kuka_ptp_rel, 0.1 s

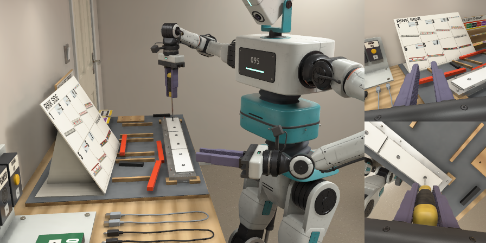R joints 93 99 -72 131 -76 106 25, 268 -409 154, 0 0 -100, 15 -99 0, 29. L joints -2 83 -34 120 -134 -27 16, 466 213 130, 69 -72 0, -72 -69 0, 24. Torso joints 395. Base. Camera 972 1128 531, -42 -86 -28, -90 44 -1

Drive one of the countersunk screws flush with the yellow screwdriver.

R: PTP_REL {A1 -0.37, A2 -0.08, A3 0.31, A4 0.10, A5 0.03, A6 -0.09, A7 -11.03}
R: GRIP(18.7)
